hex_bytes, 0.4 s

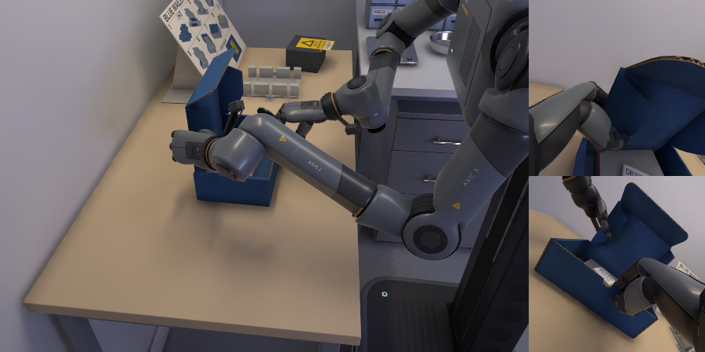R 22 635 907, -44 90 4, -89 -44 9, 0, tips 16 43 121, 24 56 125, 6 55 124, -13 55 122. L -162 561 830, 1 50 87, 100 2 -2, 27, tips 16 -12 124, 24 -56 125, 6 -55 125, -13 -56 121. Base. Camera 699, -2 63 78, 100 3 0

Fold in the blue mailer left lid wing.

800800800800800800FFF8008008008008008008008008008008008008058108118587ED7DEFFF82162777F7EC92778A80084D7B88028257D9800800800
